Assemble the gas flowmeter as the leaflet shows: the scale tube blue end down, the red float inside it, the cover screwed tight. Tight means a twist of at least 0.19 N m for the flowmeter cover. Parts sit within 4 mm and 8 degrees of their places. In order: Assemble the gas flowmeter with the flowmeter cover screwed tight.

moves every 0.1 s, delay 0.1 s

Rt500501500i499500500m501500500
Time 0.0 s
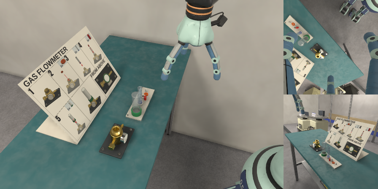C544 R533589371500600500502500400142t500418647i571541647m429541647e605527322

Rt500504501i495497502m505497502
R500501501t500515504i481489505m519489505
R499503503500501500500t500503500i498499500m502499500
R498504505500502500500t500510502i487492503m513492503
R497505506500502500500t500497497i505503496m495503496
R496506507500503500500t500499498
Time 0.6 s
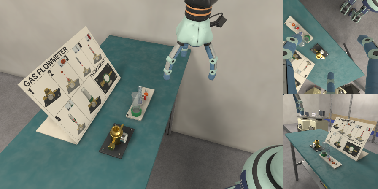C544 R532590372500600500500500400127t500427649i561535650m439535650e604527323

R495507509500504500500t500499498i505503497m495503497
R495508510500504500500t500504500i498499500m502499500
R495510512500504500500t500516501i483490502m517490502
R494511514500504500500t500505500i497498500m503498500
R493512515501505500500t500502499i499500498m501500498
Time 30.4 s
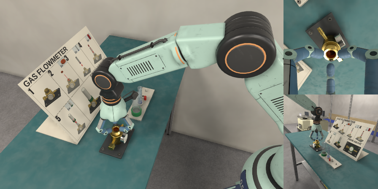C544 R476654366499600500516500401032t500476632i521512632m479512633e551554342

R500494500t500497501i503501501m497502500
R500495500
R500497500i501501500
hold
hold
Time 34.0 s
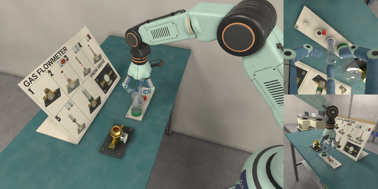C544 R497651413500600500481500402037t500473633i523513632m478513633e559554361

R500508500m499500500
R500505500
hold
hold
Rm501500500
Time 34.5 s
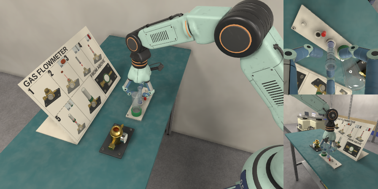C544 R497655413500600500481500402036t500474633i522513632m477513633e558555362

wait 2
Rt500502499i497498499m503498499
R501500500t500503499i497498500m502499500
Rt500502499i498498499m503498499
Rt500501501i499499501m501499501
Rt500501499i498499499m502499499
Rt500503501i497498501m503498501
Rt500504500i496498500m504498500
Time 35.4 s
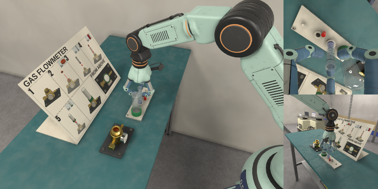C544 R497655413500600500481500402029t500477632i519511632m481511632e558555362

Rt500504501i497498501m504498501
Rt500504500i496498500m504498500
Rt500504500i496498500m504498500
Rt500504500i496498500m505497500
Rt500501500i500499500m501500500
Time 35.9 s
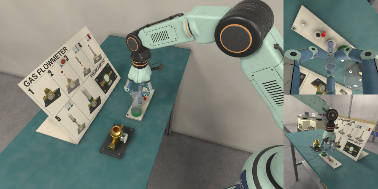C544 R497655413500600500481500402018t500483633i514508633m486508633e558555362

Rt500501499i498498498m503498498
Rt500503497i495497496m505497495
Rt500505496i492496495m507496494
Rt500504497
Rm506497496
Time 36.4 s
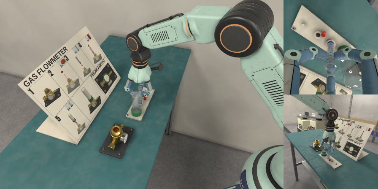C544 R497655413500600500481500402015t500484632i513508632m487507632e558555362

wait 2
R500499500
R500497500
R500495500
R500493500
R500491500
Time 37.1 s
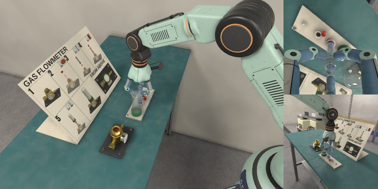C544 R497653413500600500481500402015t500484632i513507632m487507632e558555362

R500489500
R499487501
R498485501
R497483500
R497482499
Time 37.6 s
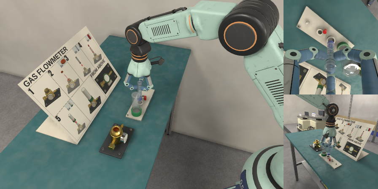C544 R497647413499600500481500402015t500484632i513507632m487507632e559553361

R494481500
R491482500
R488483498
R485483495
R483486492500499500500
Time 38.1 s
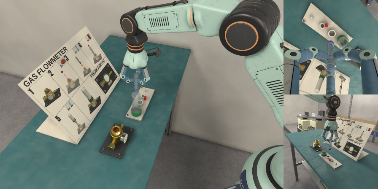C544 R493637413500600500481500402015t500484632i513507632m487507632e559553360

R482489489500498500500
R483492486500498500500
R484493482500497500500
R486494480500496500500
R487496477500496500500i494496496m505496497
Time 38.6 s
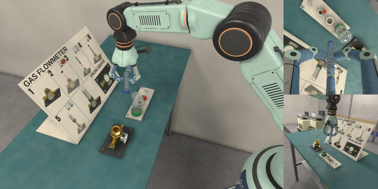C544 R484631406500600500485500401015t500484632i513507632m487507632e555555358

R489497476500496500500
R491497475500496500500
R492498475500496500500
R494499475500496500500
R495499475500496499500
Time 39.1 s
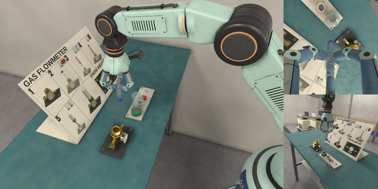C544 R478629393500600501493501400015t500483632i513507632m487507632e554554352

R496499476500496499500
R497501477500496500500
R498501476500496500500
R499501477500497500500
R499502479500497500500
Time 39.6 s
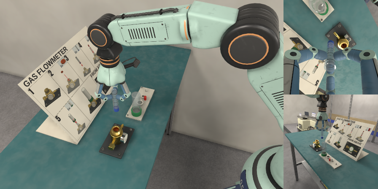C544 R476629379501600501500501400015t500483632i513507632m487507632e554551346

R500503481500497500500
R500503482500498500500
R501505484
R501507486499499500500
R501509491
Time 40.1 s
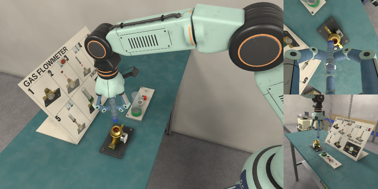C544 R476631369501600502504502400015t500483632i513507632m487507632e556549341

R500509495
R500509497
R500508499
R500505500
R500503500
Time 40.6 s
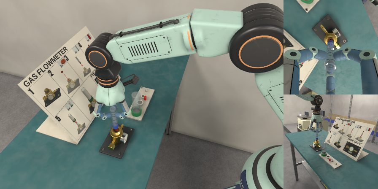C544 R476636366501600501505501400015t500483632i513507632m487507632e555549340

R500502500
R500501500501500500500
hold
hold
hold
